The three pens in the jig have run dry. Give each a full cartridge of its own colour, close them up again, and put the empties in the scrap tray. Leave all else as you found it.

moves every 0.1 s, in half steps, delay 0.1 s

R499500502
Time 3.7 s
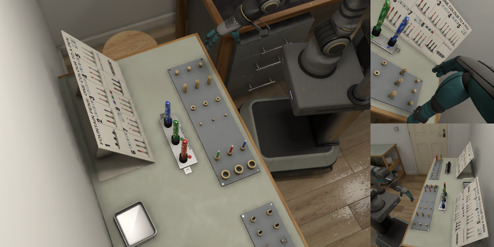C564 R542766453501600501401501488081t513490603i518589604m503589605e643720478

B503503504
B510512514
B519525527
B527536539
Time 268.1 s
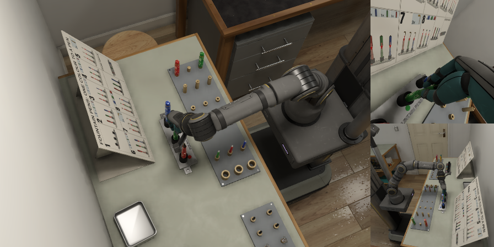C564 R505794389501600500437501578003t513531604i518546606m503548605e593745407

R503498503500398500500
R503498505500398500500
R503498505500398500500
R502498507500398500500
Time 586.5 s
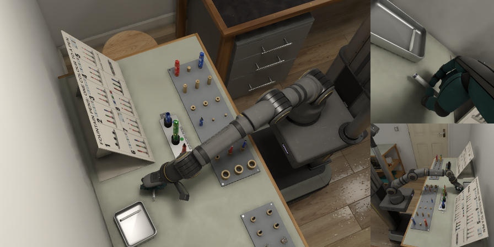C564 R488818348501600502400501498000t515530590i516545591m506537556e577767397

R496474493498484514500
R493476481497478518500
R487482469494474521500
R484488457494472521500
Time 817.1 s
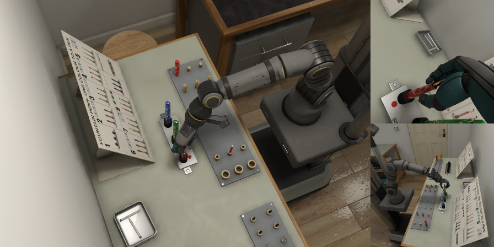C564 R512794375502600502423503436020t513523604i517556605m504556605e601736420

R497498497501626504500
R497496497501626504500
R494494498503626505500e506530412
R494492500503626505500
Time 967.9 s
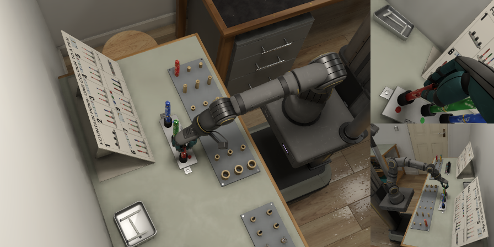C564 R512795374502600500401502488004t513531604i518548605m504546605e609737409

R500498500502602501500
R500498500502602501500
R500498500502602501500
R500500500502602501500
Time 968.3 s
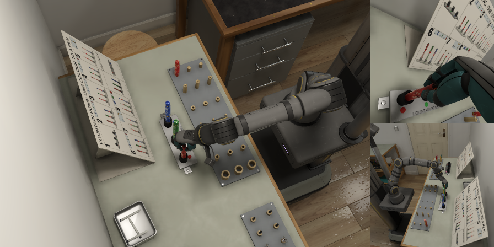C564 R512795374502600500409502542004t513531604i518548605m504546605e609746394

R498500499502602501500
R498500499500600500500
R500500500500586500500
R500500500500568500500
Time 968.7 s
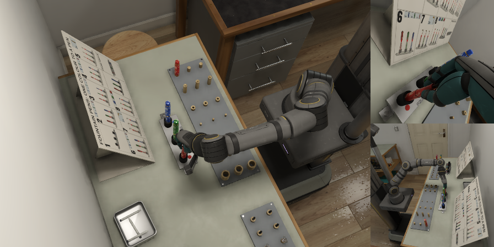C564 R512795373501600500445501584004t512531604i518548605m504546606e599759386

R500500500501542498500
R500500500501522498500m500494497
hold
hold
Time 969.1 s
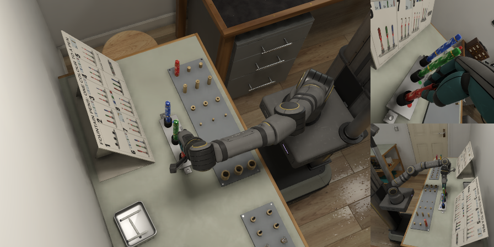C564 R512795373501600500473500596004t512531604i518548605m504546606e587767387

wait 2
Rt501508497i500493497m500496498
Rt500503499i500498499m500499499
R501500502t500499500i500501500m500501500
Rt500499500i499501500m500502500
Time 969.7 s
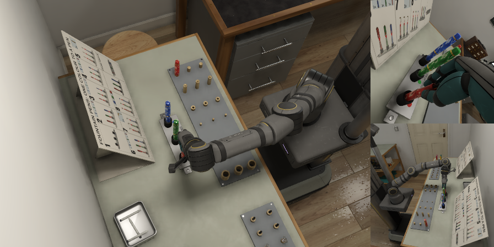C564 R512795373502600500474500597004t512531604i518549605m503546605e586767387

Rt500498500i499501500m500502500
Rt500497500i500502500m500502500
Rt500494500i500505500m500507500
Rt500494500i500506500m500508500
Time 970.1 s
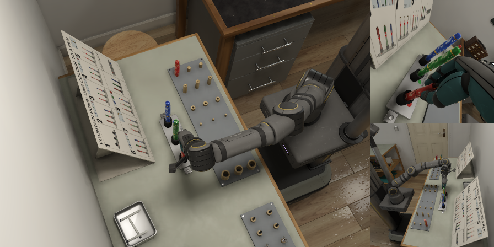C564 R512795373502600500474501596009t512528604i517551605m503549605e587767387

Ri500504500
Rm501503500
hold
hold
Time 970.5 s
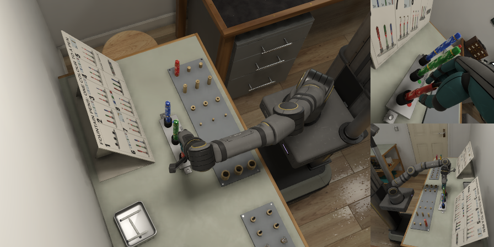C564 R512795373502600500474501596021t512523604i518556605m503556605e587767387

R499500502500498500500
R499500502500482500500
R499500502500460500500
R499498502500430500500
R499498502498404501500e608420504
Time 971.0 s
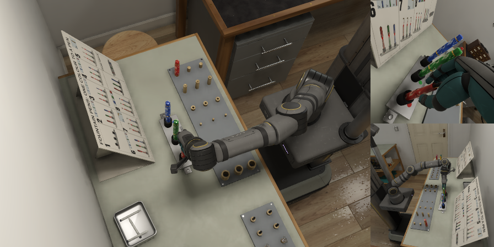C564 R512795373502600500466501594021t512522604i518556605m504556605e590765386

R501498502499386502500
R501500502500378500500
R501502502500376500500
R501502502500374500500
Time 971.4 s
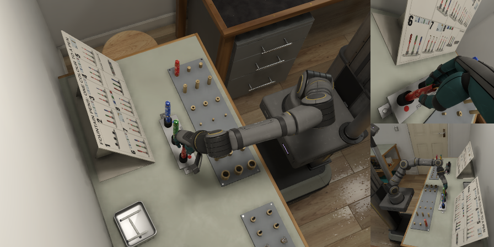C564 R512795373502600500422501563021t512522604i518556605m504556605e606752389

R501502502499374502500
R501502502499374502500
R501500502498376501500
R499496502498376501500
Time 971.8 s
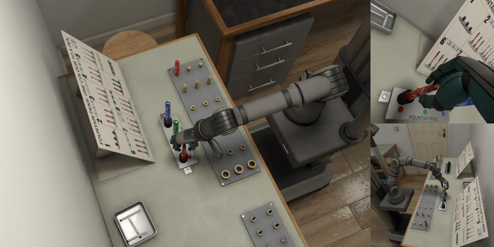C564 R512796374502600501400502499021t512522604i518556605m504556605e610739405

R499492502498376501500
R498492501497376503500
R496492501495374503500
R494496498496374501500
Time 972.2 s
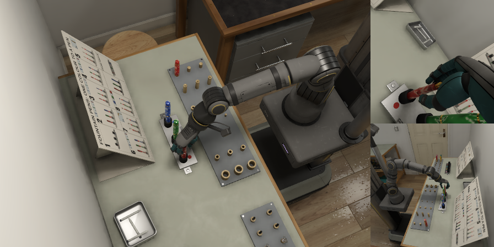C564 R512796374501600503422503437021t512522604i518556605m504556605e604736416

R494496498494374498500
R496498501494376498500e397562487
R497498503494392498500
R498500506496414499500
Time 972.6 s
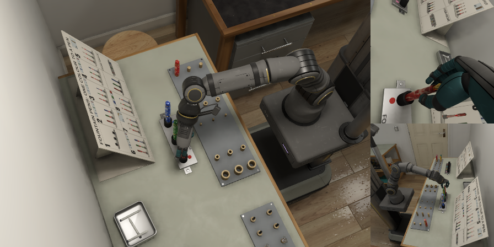C564 R511795374499600502478502402021t512522604i518556605m504556605e590742416

R499500504499446498500
R499500504499472498500
R499500502
hold
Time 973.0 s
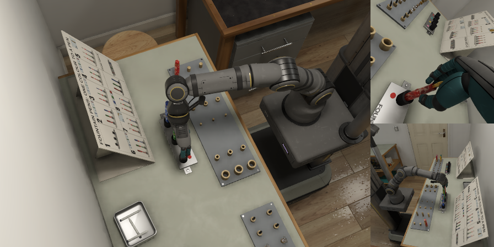C564 R511795374499600501516501401021t512522604i518556605m504556605e581750415

R499500502500498500500
hold
hold
Rt500502501i500497500m500497500
Rt500504501i500495500m500495500
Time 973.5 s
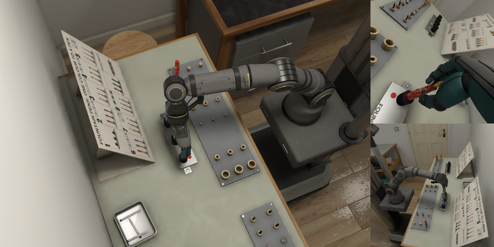C564 R511795374499600501518501402021t512522604i518556605m504556605e580751415

Ri500494500m500495500
Rt500506500i500494500m500495500
Rt500506500i500494500m500495500
Rt500506500m500495500
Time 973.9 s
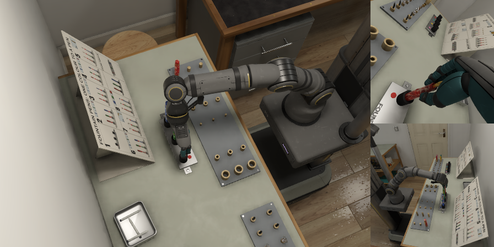C564 R511795374499600501518501402012t512527605i518551606m504551605e580751415

Rt500501500i500499500m500495500
Ri500500499m500495500
Rt501506498i500494498m500499499
Rt501513496i499490497m500498498
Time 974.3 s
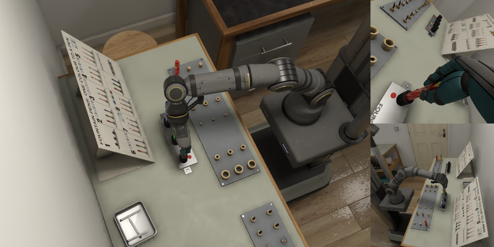C564 R511795374499600501518501402007t512528605i518550606m504545606e580751415

Rt501517494i499488496m500497497
Rt501516495m500497498
hold
Ri499488496m500497499
hold
R500500500500502500500t502516494m500496498
R500500500500514500500
R500498500500528500500
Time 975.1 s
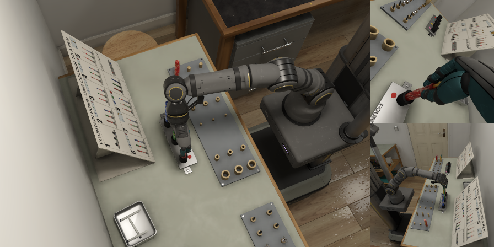C564 R511795374499600501518501402004t512531605i518548606m503545605e580750415

R500498500500550500500i498488495
R500498500500566500500
R500498500500578500500
R500498500500584500500
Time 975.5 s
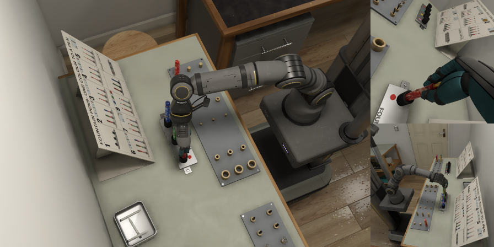C564 R511795374499600501496501400004t511530605i517548606m503545604e586746415

R498498499500586500500t503518494i500487495m501497499
R499498502500586500500
R499498502500586500500t504519493i499487495
R499498502499586502500t504520492i498486494m500496498
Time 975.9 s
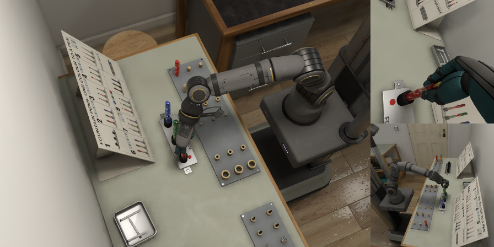C564 R512795374500600501452501412003t511530605i518548606m504545605e596739416

R500498500499586502500t504514495i499489496m500497499
R500498500499586502500e543492482
R498498499500586500500
R498498499500586500500m500497498
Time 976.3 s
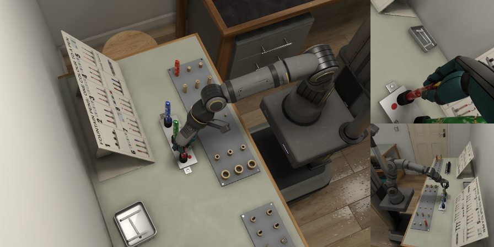C564 R512795374501600501418501443003t511531605i519548606m503546605e604736416

R498498499500586500500t505515495i498488495
R500498500499586502500t505517494i498487495m500496498
R500498500501586502500t506518493i497486494
R498498499501588502500t506519492i497485494
